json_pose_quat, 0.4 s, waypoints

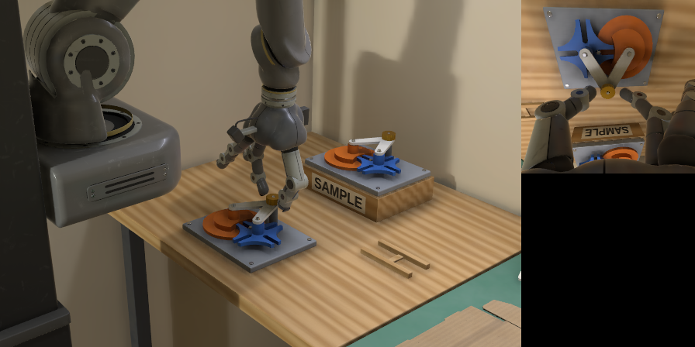R 445 75 76, 1 8 -100, 5 100 8, 41, tips 0 -33 175, 30 124 157, 0 31 178, -30 125 157. Base. Camera -360 -906 674, 57 72 -41, 78 -62 -1
{"arm": {"position": [0.445, 0.075, 0.076], "rotation": [0.003, 0.026, 0.999, 0.041], "gripper": 0.041, "thumb": [0.000, -0.033, 0.175], "index": [0.030, 0.124, 0.157], "middle": [0.000, 0.031, 0.178], "ring": [-0.030, 0.125, 0.157]}, "base": [0.000, 0.000, 0.000]}

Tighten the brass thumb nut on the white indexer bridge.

{"arm": {"position": [0.445, 0.075, 0.103], "gripper": 0.106, "thumb": [0.000, -0.068, 0.176], "middle": [0.000, 0.068, 0.178]}}
